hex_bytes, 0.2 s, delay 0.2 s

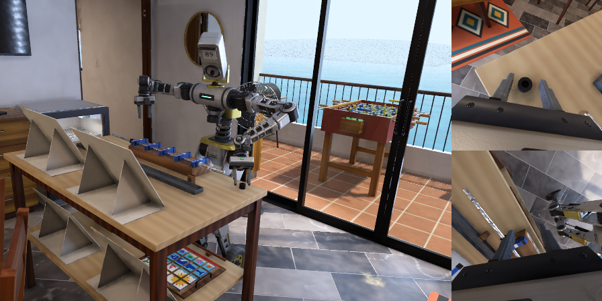R -468 422 2060, 0 100 0, 82 0 57, 50. L 106 582 1462, 7 71 -70, -100 0 -9, 52. Base. Camera 610, 1 29 96, 100 -5 0

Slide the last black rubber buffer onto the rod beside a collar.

8008008008008008008B580180180680080080086F800800800
